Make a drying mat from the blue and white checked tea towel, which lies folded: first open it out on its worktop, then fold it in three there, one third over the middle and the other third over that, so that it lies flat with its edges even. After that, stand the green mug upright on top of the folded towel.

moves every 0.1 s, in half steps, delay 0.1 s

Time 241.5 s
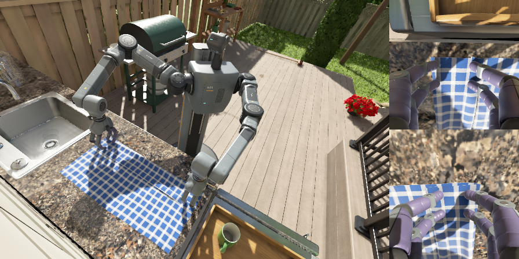C544 R402709427499600499550501586040t522470676i522529676m478530676r478470676e417612528 L528709355499600499449499414060t522539676i522460676m478460676r478540676e595641438

Rt500501500
Lr500501500
Rt500498500i500503500m500503500r500497500 Lt500504500i500496501m500497500r500504500
R499504498t500497500i500504500 L499504498t500505500i500495501m500496500
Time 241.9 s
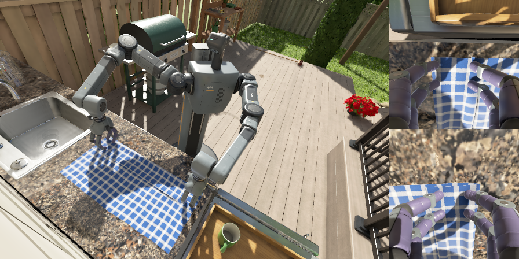C544 R402709427499600499550501586040t522470676i522529676m478530676r478470676e417612528 L528709355499600499449499414060t522540676i522461676m478460676r478540676e596641438

R496504497t500495500i500506500m500504500r500496500 L500504496t500506500i500494501m500495500r500505500
R495502496t500494500i500507500m500504500r500496500 L499504494t500506500i500492500m500493500r500506500
R495502494t500493500i500508500m500505500r500495500 L498504492t500506500i500491500m500493500r500507500
R495502494t500492500i500509500m500505500r500495500 L498504492t500507500i500490500m500492500r500508500
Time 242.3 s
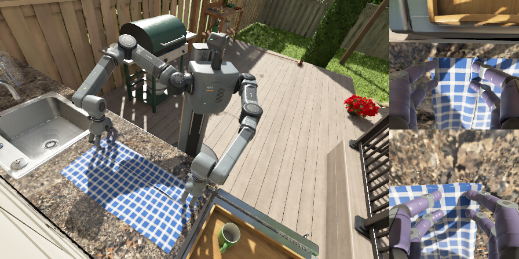C544 R402709426499600499550501586050t522465675i522534675m478534676r478466676e417612527 L528709354499600499449499414070t522545676i522456676m478454676r478545676e594642438

R495502496t500493500i500509500m500505500r500493500 L499504494t500509500i500489500m500496500r500509500
R495502496t500495501i500509501m500504500r500492501 L499504494t500510500i500488500r500509500
R497502495t500494501i500510501m500505500r500490501 L497502495t500509500i500493500m500498500r500509500
R496502493t500494501i500509501r500491501 L497502495t500507500i500499500m500497500r500508500
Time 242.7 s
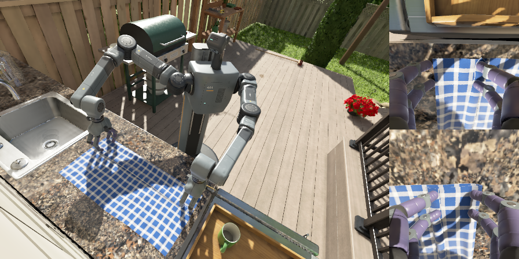C544 R401709425500600499550501586062t522460676i522541675m478539676r478460676e417612526 L527709353499600499449498414091t522554676i522445676m478449676r478554676e592642438

R495502494t500492500i500510500m500506500r500490500 L496502493t500507499i500499500m500495500r500508499
R495502496t500492500i500508500m500505500r500491500 L496502493
R497502495e496508500 L497502495t500502500i500499500m500497500r500503500
R498502496t500499500i500502500m500498500r500498500 Li500501500
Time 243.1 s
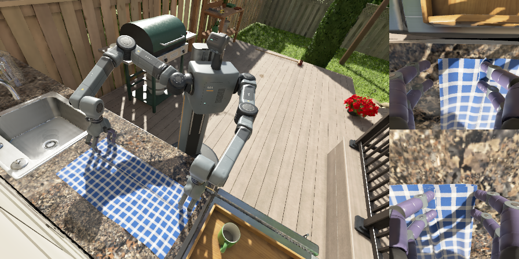C544 R400709424499600499550501587082t522450676i522552676m478545676r478450676e416613525 L526709351499600499449499414100t522562675i522443676m478445676r478562675e588642439

Rt500506500i500492500m500493500r500508500 Lt500494501i500504500m500505500r500495501
Rt500510499i500486499m500488499r500514499 Lt500489501i500509500m500510500r500489501
Rt500511499i500485499m500488498r500515498 Lt500487500i500514499m500515499r500484500
Rt500509499i500489499m500490499r500511499 Lt500490500
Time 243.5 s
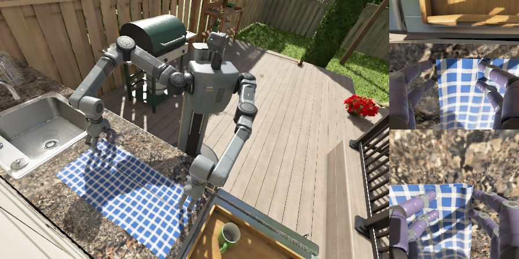C544 R400709424499600499550501586066t522458675i522543675m478537675r478459675e416613525 L526709351499600499449498414087t522555676i522449676m478451676r478556676e588642439

Rt500506500 Lt500492500i500507500m500507500r500490500
Rt500504500i500497500 Lt500494500i500504500m500504500r500494500
Rt500503500 Lt500495500
Ri500500501m500500501r500500501 Lt500496500i500502500m500502500r500497500
